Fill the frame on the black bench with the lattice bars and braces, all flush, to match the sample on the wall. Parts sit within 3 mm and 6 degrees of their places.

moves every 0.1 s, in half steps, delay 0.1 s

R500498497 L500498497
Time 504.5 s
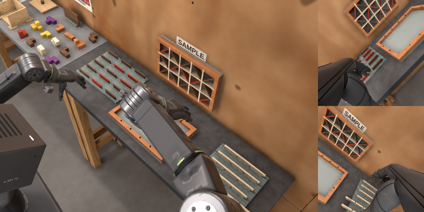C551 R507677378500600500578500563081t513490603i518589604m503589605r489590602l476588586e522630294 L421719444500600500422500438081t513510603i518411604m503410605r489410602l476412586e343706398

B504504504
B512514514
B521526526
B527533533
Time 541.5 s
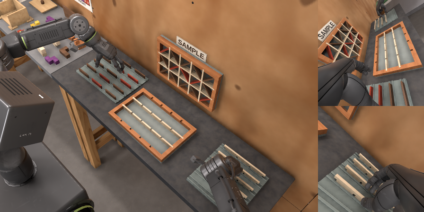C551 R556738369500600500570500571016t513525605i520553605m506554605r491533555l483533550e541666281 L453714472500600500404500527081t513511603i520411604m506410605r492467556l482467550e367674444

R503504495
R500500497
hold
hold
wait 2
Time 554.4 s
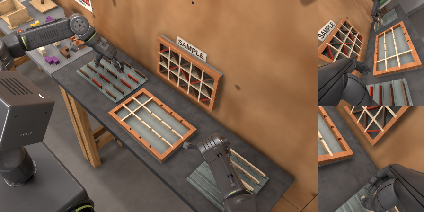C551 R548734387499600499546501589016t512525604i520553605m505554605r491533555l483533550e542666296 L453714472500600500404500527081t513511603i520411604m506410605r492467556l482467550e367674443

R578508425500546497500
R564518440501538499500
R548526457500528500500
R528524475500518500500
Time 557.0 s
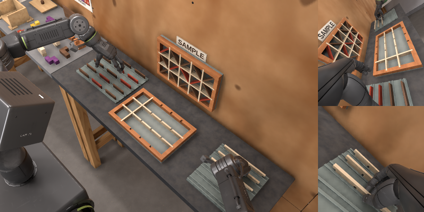C551 R563744374500600500570500571002t513532605i518546603m503546602r491533555l483533550e542671287 L453714472500600500404500527081t513511603i520411604m506410605r492467556l482467550e367674443

hold
Rt501511496i499494498
hold
hold
R499484499
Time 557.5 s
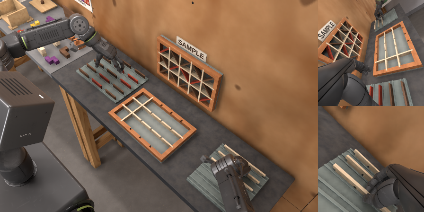C551 R563744374500600500570500571002t513532605i518546604m504546602r491533555l483533550e542671287 L453714472500600500404500527081t513511603i520411604m506410605r492467556l482467550e367674444

R497464500e499480496
R487438509501492499500e497470494
R472424523503482500500e497464500
R451434538503470500500e499470517
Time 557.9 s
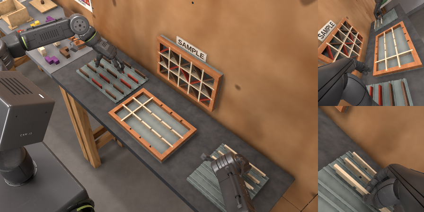C551 R563739374501600500570500572002t513532605i518546604m504546602r491533555l483533550e542669286 L453714472500600500404500527081t513511603i520411604m506410605r492467556l482467550e367674443

R436452552503460503500
R427476560503454503500
R424490562504452502500
R424498562504452502500
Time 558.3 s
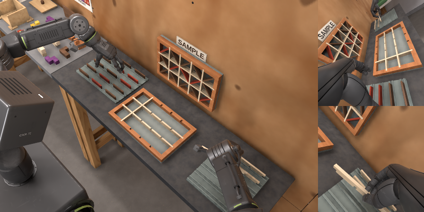C551 R553730383500600501552499585002t513532605i518546604m504546601r491533555l483533550e542665291 L453714472500600500404500527081t513511603i520411604m506410605r492467556l482467550e367674444

R423498561504452502500e501498552
R423498561505450503500e500496554
R422498559505450503500e498496558
R422498562505450503500e497500562
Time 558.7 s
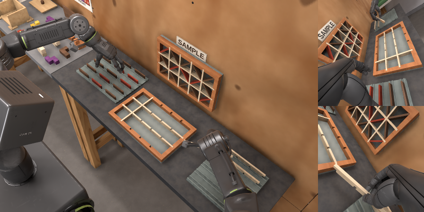C551 R542730392499600503530498595002t513532605i518546604m504545601r491533555l483533550e542664297 L453714472500600500404500527081t513511603i520411604m506410605r492467556l482467550e367674443

R423498564504452502500e493502568
R421498565504452502500e492508569
R421500565505452503500e489512572
R421498565505452503500e487522573
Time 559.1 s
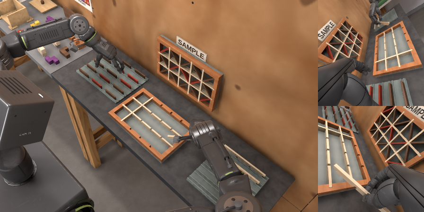C551 R527730404496600504499496600002t513532605i518546604m504545601r491533555l483533550e541665310 L453714472500600500404500527081t513511603i520411604m506410605r492467556l482467550e367674443

R422498562505452503500
R423498561504452502500
R424498560504452502500
R424498560505452503500
